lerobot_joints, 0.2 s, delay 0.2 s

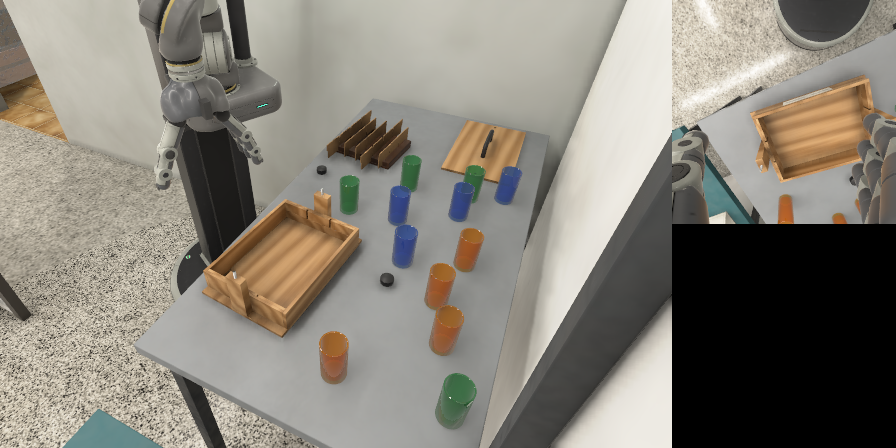R joints 25 12 0 105 -20 74 -136, 503 -206 277, 0 0 -100, 0 100 0, 152, tips 0 -92 176, 30 90 178, 0 90 178, -30 90 178. Torso joints 780. Base. Camera 1223 -431 741, -60 45 -66, 60 80 0
{"j1.pos": 24.7, "j2.pos": 12.2, "j3.pos": -0.3, "j4.pos": 104.7, "j5.pos": -20.5, "j6.pos": 74.3, "j7.pos": -135.8, "grip.pos": 100, "thumb_x.pos": 0.0, "thumb_y.pos": -92.4, "thumb_z.pos": 176.0, "index_x.pos": 30.3, "index_y.pos": 90.1, "index_z.pos": 178.2, "middle_x.pos": 0.0, "middle_y.pos": 90.1, "middle_z.pos": 178.2, "ring_x.pos": -30.3, "ring_y.pos": 90.1, "ring_z.pos": 178.2, "t1.pos": 780.0, "forward.pos": 0.0, "left.pos": 0.0, "turn_left.pos": 0.0}

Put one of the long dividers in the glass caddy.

{"j1.pos": 24.7, "j2.pos": 11.9, "j3.pos": -0.3, "j4.pos": 104.9, "j5.pos": -20.6, "j6.pos": 74.3, "j7.pos": -135.8, "grip.pos": 100, "thumb_x.pos": 0.0, "thumb_y.pos": -92.3, "thumb_z.pos": 176.1, "index_x.pos": 30.3, "index_y.pos": 90.1, "index_z.pos": 178.2, "middle_x.pos": 0.0, "middle_y.pos": 90.1, "middle_z.pos": 178.2, "ring_x.pos": -30.3, "ring_y.pos": 90.1, "ring_z.pos": 178.2, "t1.pos": 780.0, "forward.pos": 98.7, "left.pos": 8.1, "turn_left.pos": 10.0}
